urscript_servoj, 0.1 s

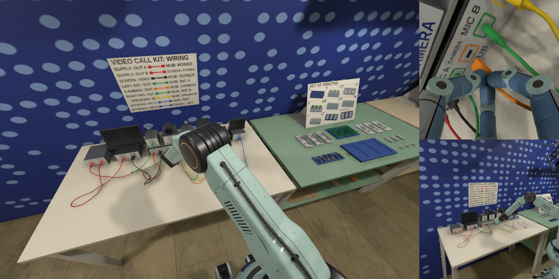R joints -27 53 83 72 -20 124, 668 273 43, 70 4 -71, -71 -3 -70, 1, tips 0 -10 147, 7 3 142, -7 2 143. Torso joints 277. Base. Head -14 44. Camera 52 190 731, 70 -17 -69, -24 -97 0
servoj([-0.4641, 0.9256, 1.4538, 1.2556, -0.3413, 2.1630])
rq_move(254)
set_thumb([0.000, -0.010, 0.147])
set_index([0.007, 0.003, 0.142])
set_middle([-0.007, 0.002, 0.143])
set_torso([0.277])
set_base([0.000, 0.000, 0.0000])
set_head([-0.2442, 0.7670])

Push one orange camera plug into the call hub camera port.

servoj([-0.4575, 0.9316, 1.4385, 1.2723, -0.3342, 2.1402])
rq_move(255)
set_thumb([0.000, -0.009, 0.146])
set_index([-0.001, 0.000, 0.137])
set_middle([0.001, 0.001, 0.139])
set_base([0.000, 0.000, 0.0001])
